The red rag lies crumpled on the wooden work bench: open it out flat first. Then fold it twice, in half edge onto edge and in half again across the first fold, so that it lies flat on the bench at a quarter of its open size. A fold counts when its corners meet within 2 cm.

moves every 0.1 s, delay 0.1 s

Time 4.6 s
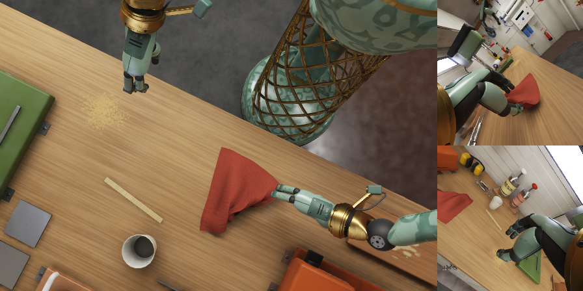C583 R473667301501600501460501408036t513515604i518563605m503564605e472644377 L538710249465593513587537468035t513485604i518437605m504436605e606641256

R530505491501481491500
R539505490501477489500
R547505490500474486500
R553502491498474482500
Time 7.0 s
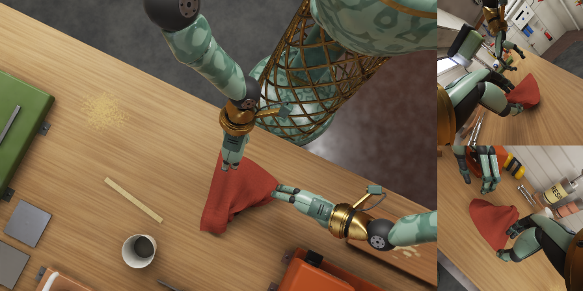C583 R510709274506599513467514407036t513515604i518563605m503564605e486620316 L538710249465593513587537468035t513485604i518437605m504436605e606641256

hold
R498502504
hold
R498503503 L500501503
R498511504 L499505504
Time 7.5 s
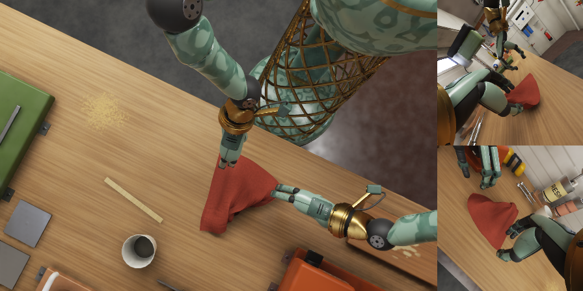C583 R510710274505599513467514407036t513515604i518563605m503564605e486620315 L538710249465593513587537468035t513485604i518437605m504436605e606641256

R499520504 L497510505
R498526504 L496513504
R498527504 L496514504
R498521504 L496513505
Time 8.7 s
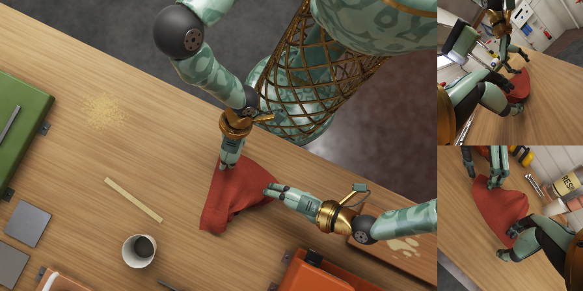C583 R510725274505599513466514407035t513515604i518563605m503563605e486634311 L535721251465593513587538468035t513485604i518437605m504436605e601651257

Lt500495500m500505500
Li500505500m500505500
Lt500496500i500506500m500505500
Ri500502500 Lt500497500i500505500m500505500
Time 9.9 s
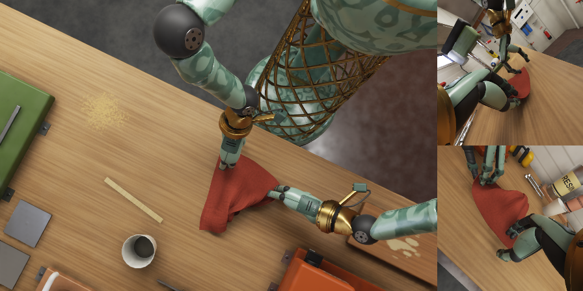C583 R510725274505599513466514407035t513515604i518563606m503564605e485634311 L535721251465593513587537468004t513472604i518456606m504454605e601651257

Lt499496500i500506498m500505500
Lt499495500m500505500
Ri500504500 Lt499494500m500506500
Lm500505499
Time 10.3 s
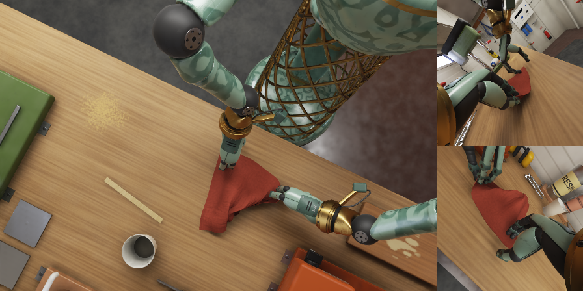C583 R510725274505599513466514407036t513515604i518563605m503564605e485634311 L535721251465593513587537468000t513471605i518459605m503458606e601651257

Lt500491498i499504499
Lt501485495i499508497m500505497
Lt501481493i498511495m501507496
Ri501504500 Lt501481493i498511495
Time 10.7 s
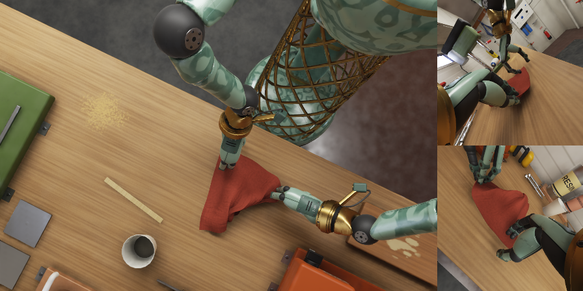C583 R510725274505599513466514407036t513515604i518563605m503564605e485634311 L535721251465593513587537468000t513470606i518460605m503460606e601651257

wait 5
Ri500503501
hold
hold
Rm499501500
hold
hold
Ri500503500
hold
hold
Ri499503501m501501501
hold
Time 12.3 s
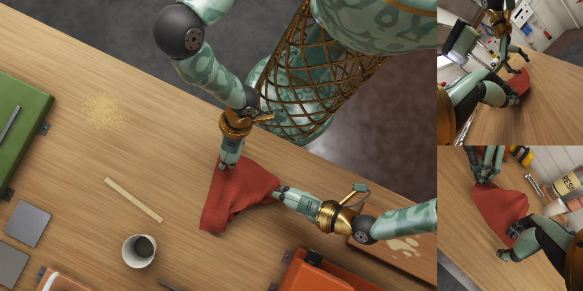C583 R510725274505599513466514407036t513515604i518564605m503564605e486634311 L535721251465593513587537468000t512469605i516460605m504460606e601651257

L499500504
hold
hold
hold
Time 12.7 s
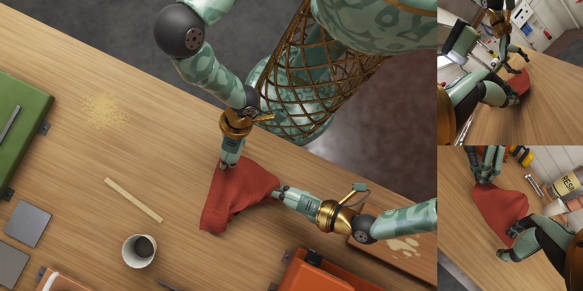C583 R510725274505599513466514407036t513515604i517564606m503564606e485634311 L535721251465593513587537468000t512469605i516460605m504460606e601651257

R497505504i500502500m501500500
R498506505
R498506505
Ri500503500m500501500
hold
L500500503
hold
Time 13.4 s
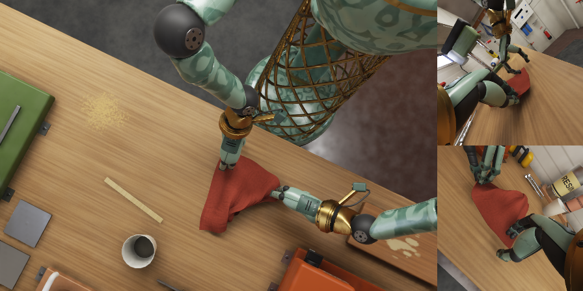C583 R510725274505599512466513407035t513515604i518563605m504563605e485634311 L535722251465593513587537468000t512469605i516460605m504460606e601651257

R500505508 L502500506500493501500
R502504512i501504501m499501501 L505500511500486502500
R506505518501500501500 L509500517500484502500
R510505524500499501500 L513501524500484502500
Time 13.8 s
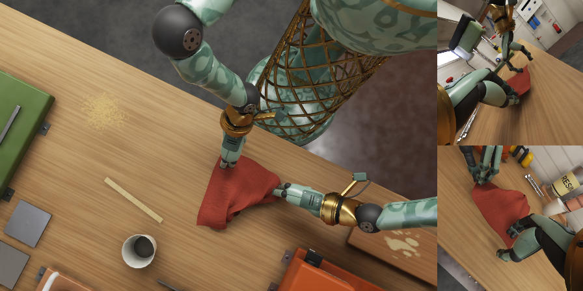C583 R511725276504599511466512407038t513515604i518567605m503565606e485634311 L537722254462592507590539482000t512469605i516460605m504460606e611653257

R513506528498499502500i500499500m500499500e506513493 L514500529500484502500
R512507528495500503500i500497500 L514500529500485502500
R509508525491500504500 L511501525500485502500
R507509521487500506500i500496500m500498500 L508501520500484502500e528529531
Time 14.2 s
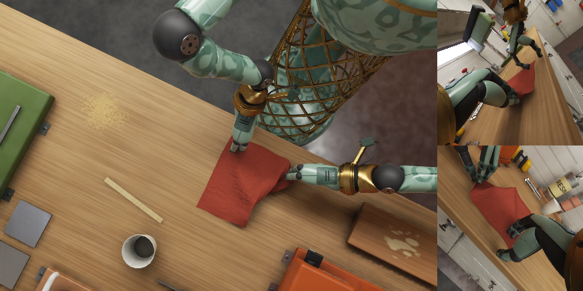C583 R517725285500600501466501406038t513515604i518567606m503565605e484642312 L543721263458591497591542504000t513468605i516460605m504460606e630669269

R505509518485500506500 L506501516500484502500
R505509515484499506500i500496500m500498500 L505501513500484502500
R504509513484499507500 L505501512500484501500
R504509512484500507500i500497500 L505501511499484501500
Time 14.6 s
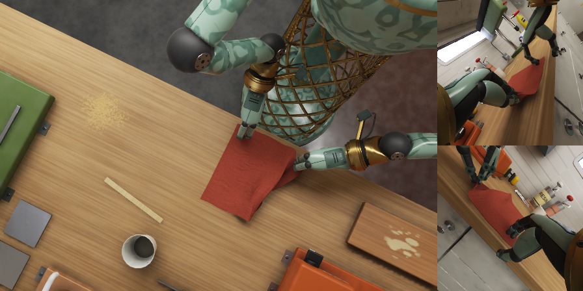C583 R519727290491597476467474409037t513515604i518565606m503565605e490657311 L546721267458590486586544526000t514468605i516460605m504461606e636681284

R503509511484500506500m501497500 L504501509499484502500
R503509509484500506500i500497499m501496499 L502502508499484502500
R503508507485500505500i500496499e513527510 L501502507500484501500e500507519
R502508505487499505500m500495499e497527525 L500501505500485501500e499504512
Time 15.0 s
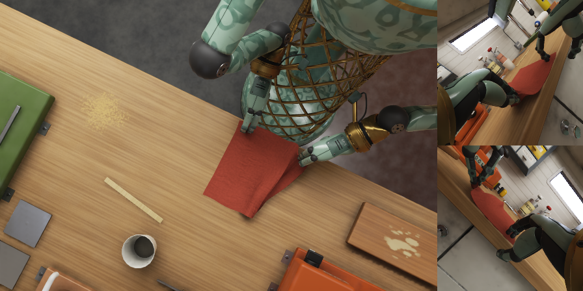C583 R521729292483586452470450419037t513515604i518564605m504565605e496671314 L548721270461589476576546546000t515468605i516460605m504461605e636688298

R498506504492500504500m500495500e494517521 L499501503499490501500e501501504
Re499505506
Rm500495500
hold
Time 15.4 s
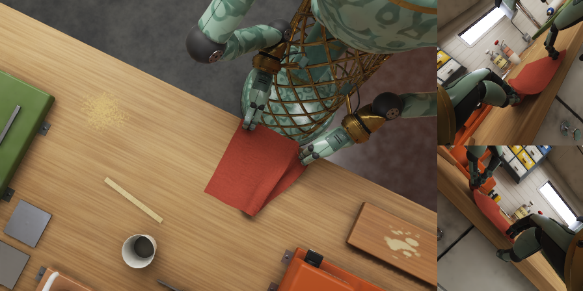C583 R521729293480582446472442423036t513515604i518564605m504564605e493676321 L548720270462588472571547553000t515468605i516460605m504462605e634689301

L499501502
Rm500495500
Rt500504500i500495500m500499500
Re502500498
Rt500504500m500499500
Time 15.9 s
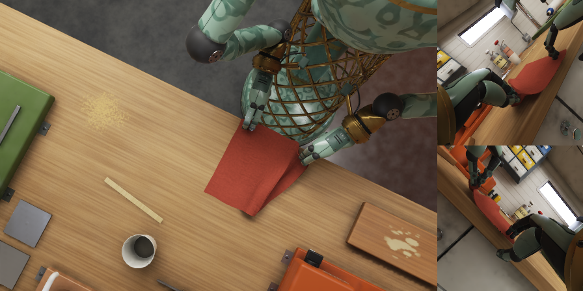C583 R521729293480582446472442423034t513517604i518563605m504564605e493676322 L548720270462588472571547553000t515468605i516460605m504462605e634689301

Rt500504500i499500500m500499500
Ri499500500m499500500
Rt500503500m500499500
Rt500503500i500499500m500499500
Rt500503500m500499500
Rt500503500
Rt500503500i500499500m500499500
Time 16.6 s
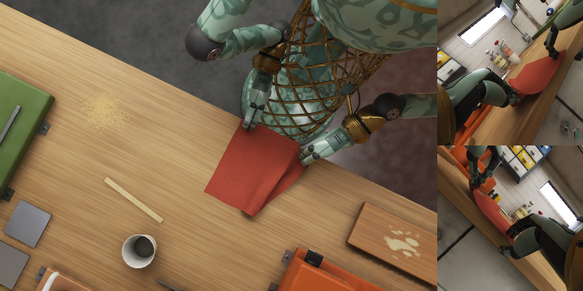C583 R521729293480582446472442423027t513524604i517564605m503565605e492676322 L548720270462588472571547553000t515468605i516460605m504462605e634689301

Rm500499500
Rt500502500m500499500
Rt500502500m500499500
Rt500503500m500499500
Rm500499500
Rt499503500m500499500
Rm500500501
Rt500503500m500500501
Rt500503500m500499500
